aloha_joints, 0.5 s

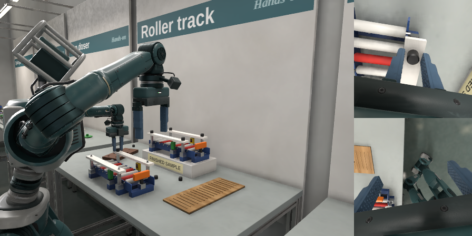R joints 142 69 -108 104 -64 115 -95, 358 -360 340, 0 0 -100, -73 -68 0, 110. L joints 71 83 -66 132 -88 96 -21, 320 326 125, 0 0 -100, 93 36 0, 28. Torso joints 400. Base. Camera 206 -1051 468, 31 94 -13, 95 -31 1
[1.242, 1.449, -1.154, 2.296, -1.544, 1.667, -0.362, 0.25, 2.477, 1.198, -1.890, 1.811, -1.117, 2.005, -1.661, 1.00, 0.400, 0.000, 0.000, 0.000]

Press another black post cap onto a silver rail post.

[1.360, 1.272, -1.062, 2.202, -1.439, 1.858, -0.269, 0.25, 2.476, 1.197, -1.891, 1.808, -1.118, 2.004, -1.663, 1.00, 0.400, 0.000, 0.000, 0.000]
